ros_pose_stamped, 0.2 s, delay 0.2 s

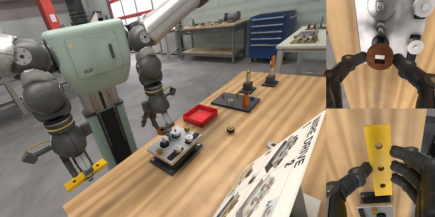R 453 -220 154, 0 0 -100, -99 -16 0, 24, tips 0 -21 144, 23 21 146, 0 21 146, -23 21 146. L 428 57 133, 0 0 -100, 100 10 0, 33, tips 0 25 145, 23 -80 144, 0 -26 146, -23 -88 141. Base. Camera 897 -206 497, -76 46 -46, 58 79 -17
right_pose: {position: {x: 0.4532, y: -0.2204, z: 0.1540}, orientation: {x: 0.761, y: -0.649, z: 0.000, w: 0.001}}
right_gripper: {position: 0.0236}
right_thumb: {thumb_x: 0.0000, thumb_y: -0.0205, thumb_z: 0.1442}
right_index: {index_x: 0.0230, index_y: 0.0206, index_z: 0.1460}
right_middle: {middle_x: 0.0000, middle_y: 0.0208, middle_z: 0.1460}
right_ring: {ring_x: -0.0230, ring_y: 0.0209, ring_z: 0.1462}
left_pose: {position: {x: 0.4282, y: 0.0568, z: 0.1325}, orientation: {x: -0.672, y: -0.740, z: 0.000, w: 0.000}}
left_gripper: {position: 0.0333}
left_thumb: {thumb_x: 0.0000, thumb_y: 0.0254, thumb_z: 0.1447}
left_index: {index_x: 0.0230, index_y: -0.0804, index_z: 0.1444}
left_middle: {middle_x: 0.0000, middle_y: -0.0256, middle_z: 0.1463}
left_ring: {ring_x: -0.0230, ring_y: -0.0879, ring_z: 0.1407}
base: {forward: 0.0000, left: 0.0000, turn_left: 0.000}

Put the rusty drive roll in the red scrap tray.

right_pose: {position: {x: 0.4531, y: -0.2203, z: 0.1542}, orientation: {x: 0.761, y: -0.649, z: 0.001, w: 0.001}}
right_gripper: {position: 0.0090}
right_thumb: {thumb_x: 0.0000, thumb_y: 0.0086, thumb_z: 0.1302}
right_index: {index_x: 0.0230, index_y: 0.0028, index_z: 0.1391}
right_middle: {middle_x: 0.0000, middle_y: 0.0029, middle_z: 0.1391}
right_ring: {ring_x: -0.0230, ring_y: 0.0021, ring_z: 0.1392}
left_pose: {position: {x: 0.4164, y: 0.0977, z: 0.1441}, orientation: {x: -0.750, y: -0.662, z: -0.001, w: 0.000}}
left_gripper: {position: 0.0184}
left_thumb: {thumb_x: 0.0000, thumb_y: 0.0036, thumb_z: 0.1368}
left_index: {index_x: 0.0230, index_y: -0.0806, index_z: 0.1443}
left_middle: {middle_x: 0.0000, middle_y: 0.0081, middle_z: 0.1318}
left_ring: {ring_x: -0.0230, ring_y: -0.0878, ring_z: 0.1408}
